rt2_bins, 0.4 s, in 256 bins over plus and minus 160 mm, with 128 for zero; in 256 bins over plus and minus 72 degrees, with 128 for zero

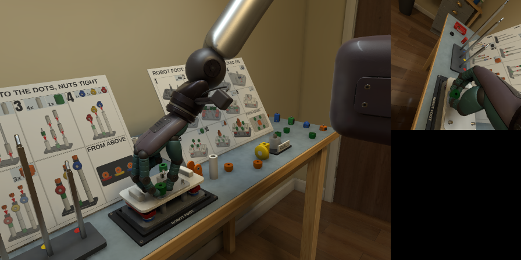R 427 154 74, -1 0 -100, 29 96 0, 13, tips 14 33 123, 23 60 124, 5 62 124, -10 43 56, -22 41 51. Base. Camera 53 396 329, 71 -63 -31, -68 -73 -6

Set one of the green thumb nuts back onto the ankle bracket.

0 131 128 130 128 127 103 255 128 129 128 128 128 128 128 127 128 128 128 128 128 128 128 128 128 128
